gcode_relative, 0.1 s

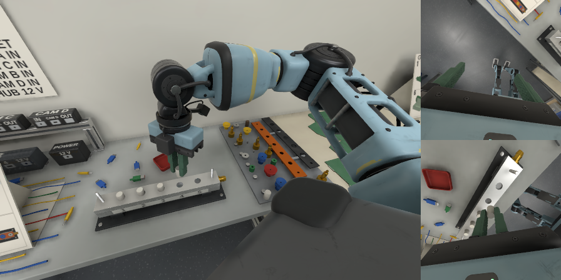R 442 -163 129, -6 11 -99, -92 -38 1, 16. L 399 291 292, 0 0 -100, 0 -100 0, 110. Base. Head -40 40. Camera 189 -54 443, 59 -49 -64, -64 -77 0

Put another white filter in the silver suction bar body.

T1 G91 G1 X-0.4 Y0.3 Z-9.2 A0.0 B0.0 C0.0 S8.9
